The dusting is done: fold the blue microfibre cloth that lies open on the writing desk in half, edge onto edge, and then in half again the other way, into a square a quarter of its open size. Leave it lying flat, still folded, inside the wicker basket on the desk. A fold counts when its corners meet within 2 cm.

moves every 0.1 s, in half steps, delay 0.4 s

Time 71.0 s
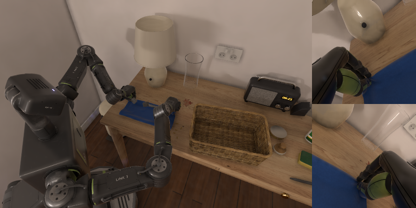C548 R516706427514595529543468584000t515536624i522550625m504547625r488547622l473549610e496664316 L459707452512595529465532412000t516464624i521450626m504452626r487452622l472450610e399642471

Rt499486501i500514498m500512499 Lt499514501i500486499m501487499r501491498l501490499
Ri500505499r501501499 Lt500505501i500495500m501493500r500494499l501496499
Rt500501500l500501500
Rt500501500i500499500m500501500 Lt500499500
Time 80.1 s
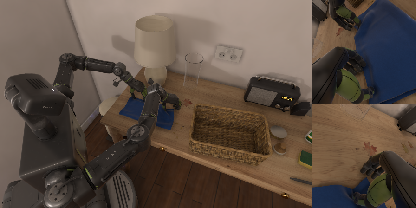C548 R516712435500600500591500542048t515511623i521573625m504574625r487574621l473576609e476661349 L466712456502600499405502531042t515479624i520419624m504426625r487428622l472425609e368655474

Rt501507500 L499498498t499504503i500502501m500503501r500506500l500506500
Rt501507499i500497499m500497499r500493500l500494500 Lt498509505i500499501r500506500l500506500
Rt501515498i500492499m500494499r500492500l500493500 Lt498510505r500505500l500505500
Rt501519496i500489498m500493498 Lt499508504r500504500l500504500
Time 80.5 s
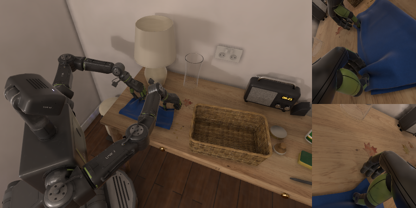C548 R516712436500600500591500542044t515514625i521573625m504573626r487574621l473576609e476661350 L465713456502600499405502531003t517452617i520434623m504434623r488429622l472427609e367656474

Rm500494499r500496500l500496500 Li501499501
Rt499507499i500496500r500496500l500495500 Lt500504502m500501501
Rt499499501m500497501r500495500l500495500 Lt500504501i500499501r500501500l500501500
R499498498t499496502r500496500l500496500 Lr500502500l500502500
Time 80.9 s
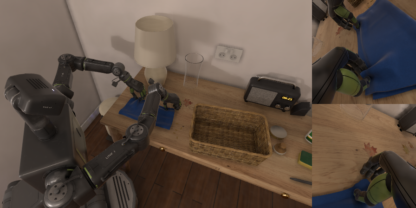C548 R516712436500600500591500542026t517526623i521566624m504568625r487567621l473569609e476661350 L465712456502600499405502531012t516461622i520433624m504436624r488436622l472434609e367656474

Rt499497501i500499500m500498500r500496500l500496500 Li500501500m500501500
Rt499496501i500500501m500498500r500496500l500496500 Lt500504501i501500500
R499494498 L497496499e502494499
R498480496t499496501e498484501 L497484499i500499500e500480500
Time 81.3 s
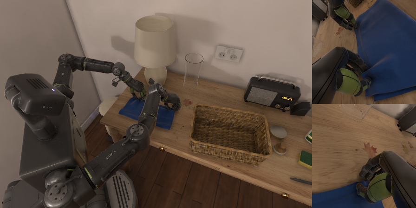C548 R517712436500600500591499542016t516532623i521562624m504564625r487562621l472564609e476661350 L465712456502600499405502531014t516463623i521433625m504436625r488439622l472437609e367656474

R498464496m500499500r500499500l500499500e498468501 L499466498e500466500
R498452496r500499500l500499500e497454503 L500452496e500454500
R499444498t500493501i500510500m500510500r500515500l498514500e495450504 L498442496t499505501i500502500m500498500r500498500l500498500e497450499
R499442498t500492500i500511500m500512500l498515500e495450504 L499440498t499513501i500495500m500490500r500490500l500489500e497454499
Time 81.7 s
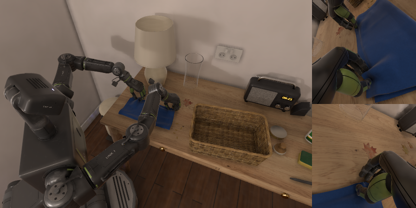C548 R517709436500600500591500542019t515529623i521562625m504562625r487558621l472560609e476659350 L465710456501600499405502531017t516466624i521432625m504437625r488439622l472437609e367654474

R498450496t500494500l499513500e497458503 L499450498r500490500e500462500
R498458496t500497500r500505500l502506499e497464503 L499460498r500490500l500490500e500464500
R498462496e497464503 L499464498i500498500e500462500
R498462496e495462504 L499460498m500499500e500462500
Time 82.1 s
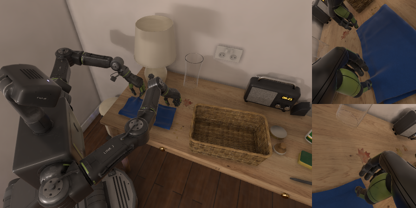C548 R517699436500600500591499542032t515523624i521570625m504569625r487569622l471570610e476649350 L465700456502600499405502531023t515471624i521432625m504434625r488436622l472434609e367644474

R498460496e495462504 L498458496e500462500
R499462498e495464504 L498462496e500462500
R498474496e495474504 L499474498e500464500
L499490498e504482500
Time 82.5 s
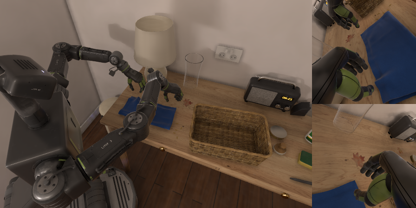C548 R517690436500600500591500542038t515520624i521573625m504574625r487574622l473576609e476641350 L465690456502600499405502531038t514479625i521427625m504427625r487426622l472424609e367636474

hold
hold
hold
hold
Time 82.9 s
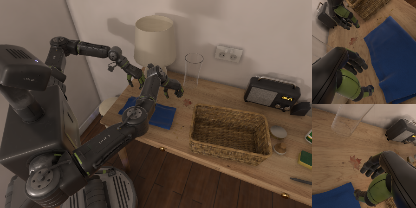C548 R517686436500600500591500542038t515520624i521573625m504574625r487574622l473576609e476635350 L465686456502600499405502531038t514479625i521427625m504427625r487426622l472424609e367629474

R497500493500496500500t500495500i500505500m500505500r500505500l500505500 L499498494501492502500t501505500i500495500m500495500r500495500l501495500
R494504487500490500500 L499502492500482504500
R493508479502486499500 L498506486500474504500
R493508475502486499500 L496508482501468506500
